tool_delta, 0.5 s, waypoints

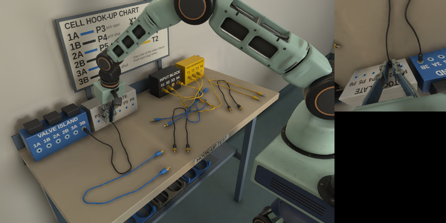R -250 565 825, -21 95 23, -72 1 -69, 13. Base. Camera 620, -2 55 83, 100 4 0

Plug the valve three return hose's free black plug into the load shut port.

R483500504500497502488 B500500500
